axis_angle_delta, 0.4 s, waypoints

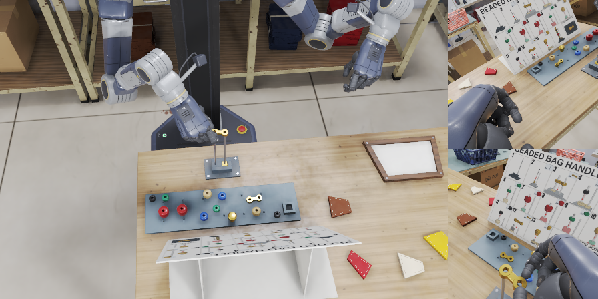R 445 23 183, -12 44 -89, 97 26 0, 6, tips 19 32 107, 18 59 109, 6 45 63, -10 43 56, -21 42 51. L 318 401 203, -8 -33 -94, -97 26 0, 17, tips 17 -24 107, 17 -69 107, 6 -43 74, -10 -41 66, -21 -40 59. Base. Camera 1102 -10 1101, -55 5 -83, 9 100 0

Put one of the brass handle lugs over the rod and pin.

right position: 0.1 -0.1 -1.2; rotation: -0.92 -0.29 -0.26 0.1; gripper: 0.0; thumb: 0.0 0.4 -0.3; index: 0.1 -0.6 -0.3; middle: 0.0 0.0 0.0; ring: -0.1 0.0 -0.1; little: 0.0 0.0 0.0
left position: 0.0 0.0 0.0; gripper: 1.8; thumb: 0.0 0.0 0.0; middle: 0.0 0.0 -0.1; ring: 0.0 0.0 0.0; little: -0.1 0.0 0.0
base: 0.0 0.0 0.0
